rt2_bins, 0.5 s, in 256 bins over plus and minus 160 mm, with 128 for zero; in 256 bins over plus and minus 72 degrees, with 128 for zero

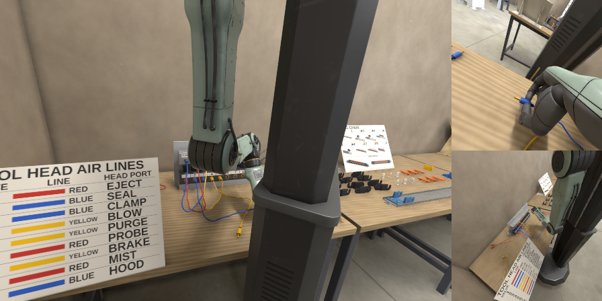R -3 -278 43, -12 -11 -99, -64 77 -1, 1, tips 23 42 128, 25 69 130, 8 54 76, -13 51 67. Base. Camera -138 386 491, 41 -85 -32, -89 -45 6

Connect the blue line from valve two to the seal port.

0 181 117 165 119 122 164 255 128 128 128 128 128 128 128 128 128 128 128 128 128 128 128
